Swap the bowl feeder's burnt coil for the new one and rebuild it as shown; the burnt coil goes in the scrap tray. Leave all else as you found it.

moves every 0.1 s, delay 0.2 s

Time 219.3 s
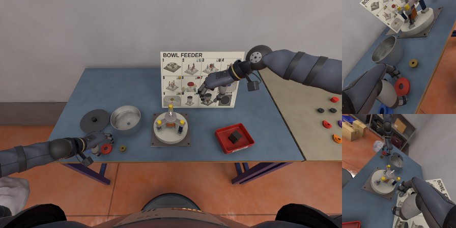C555 R541614349499600500401499517031t515524625i523570625m507570625r490540566l479539559e619551291 L422665316500600500451500413047t515485624i524423625m506423625r491460560l479460555e365568251 E500555

L501493500
L502479501
L511468505t500485498r500499499l500499498
L526464509
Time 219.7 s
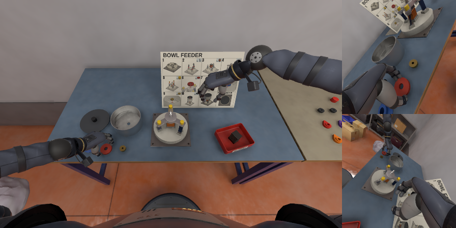C555 R541614349499600500401499517031t515524625i523570625m507570625r490540566l479539559e619551291 L422663316500600500451500413047t515485624i524423625m506423625r490459557l479460553e364565250 E500555

L539465513e504503517
L544468516r500498499l500499499e507508525
L546472518e511514531
L547476517e515516536
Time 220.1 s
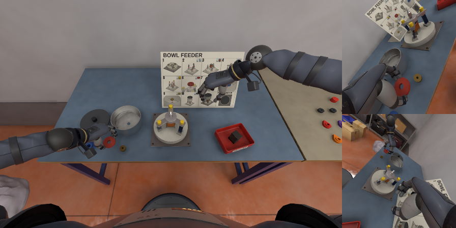C555 R541615349499600500401499517031t515524625i523570625m507570625r490540566l479539559e619552291 L437646322500600500451500413047t515485624i524423625m506423625r490458556l478459551e366566256 E500555

L548478517
L548478517
L549478517
L549478518
